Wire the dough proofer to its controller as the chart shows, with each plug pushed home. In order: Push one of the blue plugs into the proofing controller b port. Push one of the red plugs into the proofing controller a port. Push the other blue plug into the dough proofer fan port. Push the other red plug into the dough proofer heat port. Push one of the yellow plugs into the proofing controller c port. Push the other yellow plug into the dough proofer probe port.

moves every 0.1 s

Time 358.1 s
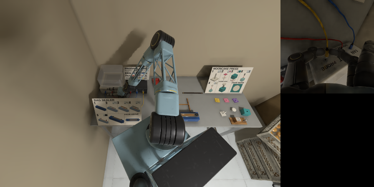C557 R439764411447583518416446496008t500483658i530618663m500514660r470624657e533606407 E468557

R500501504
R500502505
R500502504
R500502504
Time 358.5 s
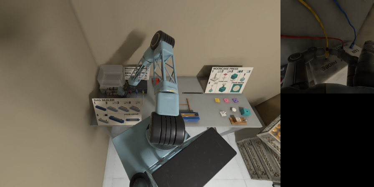C557 R439765412447583518416446496008t500483658i530618663m500514660r470624657e533607407 E468557

R500502505
R500502505
R500502505
R500501503
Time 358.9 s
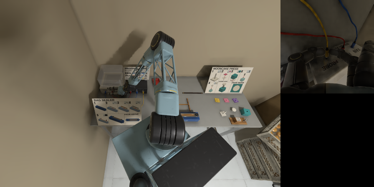C557 R439766414447583518416446496008t500483658i530618663m500514660r470624657e533608407 E468557

hold
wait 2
R500499500
R500499501
hold
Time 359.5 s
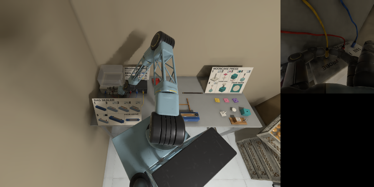C557 R439765415447583518416446496008t500483658i530618663m500514660r470624657e534608407 E468557

R501499502
R501499502
R500499503
hold
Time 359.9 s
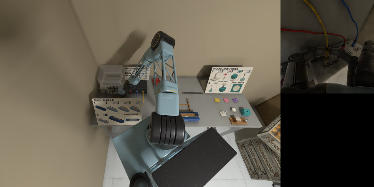C557 R439765416447583518416446496007t500483658i530618663m500514660r470624657e534608407 E468557

R499500502
R500500502
R500500502
R500500503
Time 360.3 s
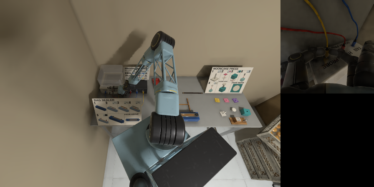C557 R439765416447583518416446496007t500483657i530618663m500514660r470624657e534608407 E468557

hold
R500500503
R500500503
hold
R500500500
hold
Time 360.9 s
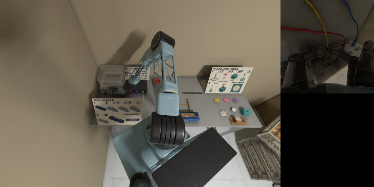C557 R439765417447583518416446496007t500483657i530618663m500514660r470624657e534608407 E468557

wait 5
R500500501
hold
R500500502
hold
R500500503
R500500504
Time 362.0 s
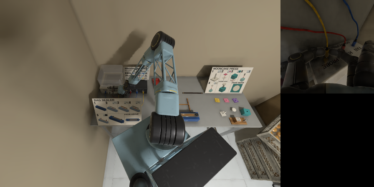C557 R439765417447583518416446496007t500483657i530618663m500514660r470624657e534608407 E468557

hold
hold
R500500503
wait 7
R500500502
R500500501
hold
R500500501
hold
hold
Rt500502499i500501499m500495498
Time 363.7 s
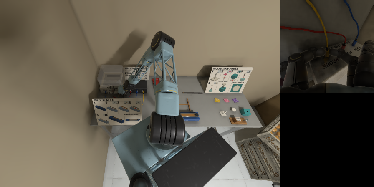C557 R439765417447583518416446496007t500483657i530618663m500514660r470624657e534608407 E468557

Rt500500501i500501500m500499500
Rt500499500m500501500
Ri500501499
Rt500499499i500500501m500501499
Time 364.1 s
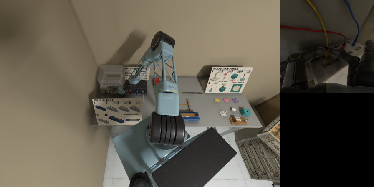C557 R439765417447583518416446496010t500481658i530618663m500515660r470624657e534608407 E468557

Rt500499499i500501500
Rt500497500m500503500
Rt500497500
Rt500498500
Rt500500501i500504497
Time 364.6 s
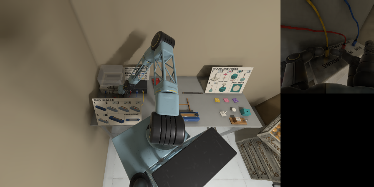C557 R439765417447583518416446496016t500479657i530618663m500518660r470624657e534608407 E468557

Ri500505496r500501500
Ri500505496
Ri500503497
hold
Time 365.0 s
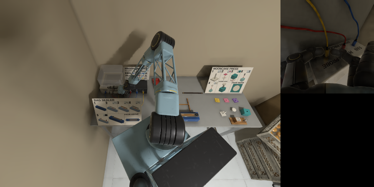C557 R439765417447583518416446496016t500479658i530623659m500518660r470625657e534608407 E468557

Ri500502498
Ri500504496
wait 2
R500500499i500503497
R500500498501499499500
R500500497501498499500
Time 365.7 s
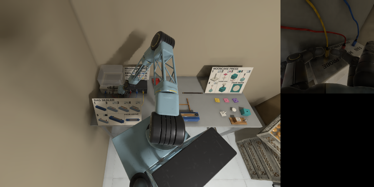C557 R439766417447583518415447495016t500479658i530621660m500518660r470625657e533608407 E468557

R499499497501498498500
R500500497501497498500i500503497
R499500496502497497500
R500501495503497497500
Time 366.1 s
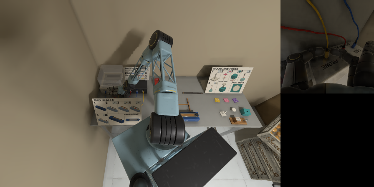C557 R440766416448584518414449491016t500479658i530620661m500518660r470625657e529606407 E468557

R499500495503497497500i500503497
R500501495502497497500
R500500496502497497500i500503497
R499500496502497498500i500503497
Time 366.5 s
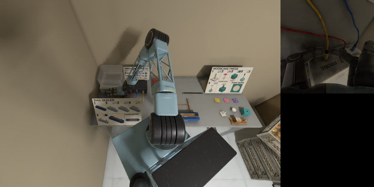C557 R439766414451585519413453486016t500479658i530618663m500518660r470625657e523603406 E468557

R499500497501497498500i500503497
R500501498501498498500i500503497
R500501499
Ri500505496
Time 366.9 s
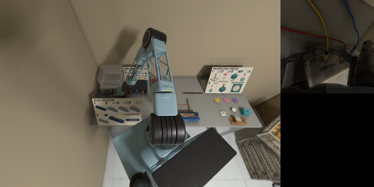C557 R439766413452586519412455482016t500479658i530615665m500518660r470625657e520601406 E468557

Ri500506495
hold
Ri500505496
Ri500505496
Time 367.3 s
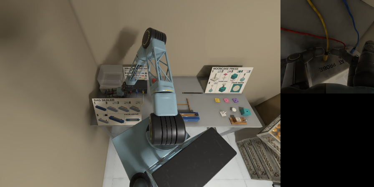C557 R439766413452586519412455482016t500479658i530619662m500518660r470625657e520601406 E468557

Ri500505496
Ri500503497
Rt500504500m500496500
R499500500t500505500m500495500
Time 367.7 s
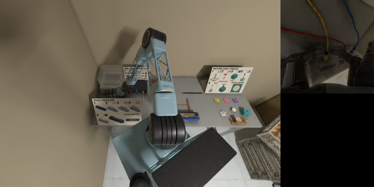C557 R439766413452586519412455482014t500480658i530624658m500518660r470625657e520601406 E468557

Rt500505500m500495500
Rt500504500m500494500
Rt500504500m500495500
Rt500504500m500494500
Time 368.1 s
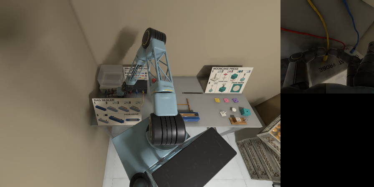C557 R439766413452586519412455482003t500485659i530624657m500511661r470625657e519601406 E468557

Rt500502498m500496497
Rt500507495i500495505m500488493r500495504
Rt500511493i500493506m500482488r500493506
Rt500513492i500493506m500480487r500493506
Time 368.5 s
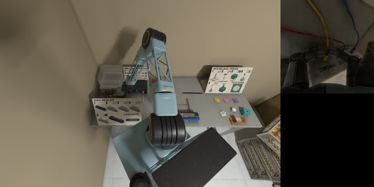C557 R439766413452586519412455482000t500486658i530621661m500509660r470621660e519602406 E468557

Ri500492506r500492506
Ri500492506m500480488r500492506
Ri500492506m500480487r500492506
Ri500492505r500492505
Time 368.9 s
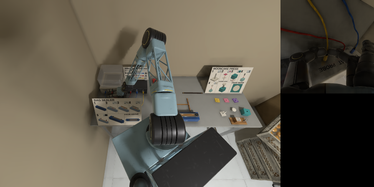C557 R439766413452586519412455482000t500487657i530611668m500509660r470612667e519602406 E468557

Rt500513492i500493505m500479486r500492505
Ri500495503r500493504
R500499501i500496502r500493504
R499498501i500500499
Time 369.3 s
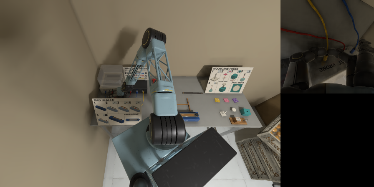C557 R439766413452586519412455482000t500487657i530603673m500509660r470602673e519601406 E468557

Ri500498501r500496502
R499498501i500496502
R500498502i500494503r500498501
R500498503
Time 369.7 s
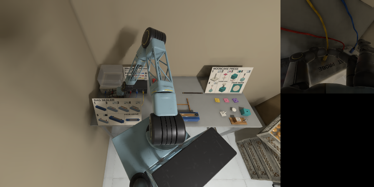C557 R439766413452586519412455482000t500487657i530600674m500509660r470599675e519601406 E468557

hold
R500499504i500497501r500498500
hold
R500499505i500497501r500498501
